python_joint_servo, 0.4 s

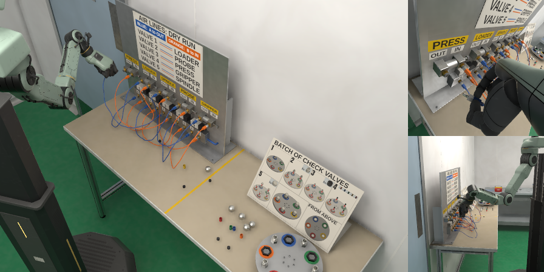R joints -12 35 79 -38 -111 96, 706 10 219, 18 4 -98, -9 -99 -6, 0, tips 23 42 128, 25 67 131, 8 54 75, -14 52 67. Torso joints 791. Base. Camera -844 -903 1464, 69 18 -70, 25 -97 0
arm.servo_j([-0.213, 0.606, 1.386, -0.662, -1.945, 1.669])
arm.gripper.move(0.000)
arm.move_thumb(0.023, 0.042, 0.128)
arm.move_index(0.025, 0.067, 0.131)
arm.move_middle(0.008, 0.054, 0.075)
arm.move_ring(-0.014, 0.052, 0.067)
torso.move(0.791)
base.move(0.000, 0.000, 0.000)

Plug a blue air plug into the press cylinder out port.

arm.servo_j([-0.180, 0.764, 1.034, -0.611, -1.927, 2.011])
arm.move_thumb(0.025, 0.060, 0.119)
arm.move_index(0.028, 0.049, 0.119)
arm.move_middle(0.008, 0.054, 0.076)
